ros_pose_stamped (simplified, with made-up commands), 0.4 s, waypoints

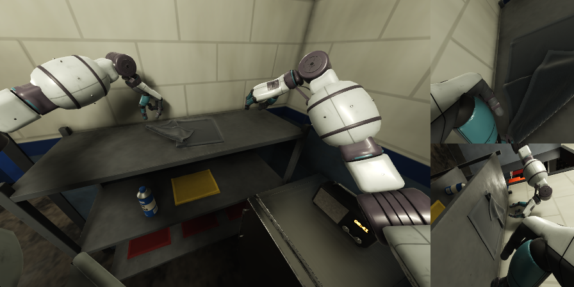R 774 146 1345, 56 40 -73, -51 85 7, 23, tips 21 28 153, 22 88 155, 9 54 93. L 619 638 1277, -12 21 -97, -95 26 17, 25, tips 21 -27 153, 22 -89 155, 9 -54 92. Head 25 33. Camera 118 38 1563, 76 35 -54, 42 -91 0
right_pose: {position: {x: 0.7737, y: 0.1459, z: 1.3454}, orientation: {x: -0.235, y: 0.899, z: 0.132, w: 0.344}}
right_gripper: {position: 0.0226}
right_thumb: {thumb_x: 0.0214, thumb_y: 0.0280, thumb_z: 0.1533}
right_index: {index_x: 0.0222, index_y: 0.0877, index_z: 0.1547}
right_middle: {middle_x: 0.0089, middle_y: 0.0542, middle_z: 0.0927}
left_pose: {position: {x: 0.6190, y: 0.6376, z: 1.2768}, orientation: {x: -0.595, y: 0.795, z: 0.121, w: 0.016}}
left_gripper: {position: 0.0248}
left_thumb: {thumb_x: 0.0214, thumb_y: -0.0267, thumb_z: 0.1533}
left_index: {index_x: 0.0220, index_y: -0.0894, index_z: 0.1546}
left_middle: {middle_x: 0.0087, middle_y: -0.0544, middle_z: 0.0924}
head: {pan: 0.436, tilt: 0.576}

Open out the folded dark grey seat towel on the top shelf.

right_pose: {position: {x: 0.7737, y: 0.1460, z: 1.3454}, orientation: {x: -0.235, y: 0.899, z: 0.132, w: 0.344}}
right_gripper: {position: 0.0224}
right_thumb: {thumb_x: 0.0216, thumb_y: 0.0282, thumb_z: 0.1535}
right_index: {index_x: 0.0223, index_y: 0.0871, index_z: 0.1553}
right_middle: {middle_x: 0.0088, middle_y: 0.0542, middle_z: 0.0928}
left_pose: {position: {x: 0.6192, y: 0.6375, z: 1.2938}, orientation: {x: -0.594, y: 0.795, z: 0.122, w: 0.016}}
left_gripper: {position: 0.0234}
left_thumb: {thumb_x: 0.0214, thumb_y: -0.0276, thumb_z: 0.1535}
left_index: {index_x: 0.0219, index_y: -0.0884, index_z: 0.1546}
left_middle: {middle_x: 0.0087, middle_y: -0.0544, middle_z: 0.0926}
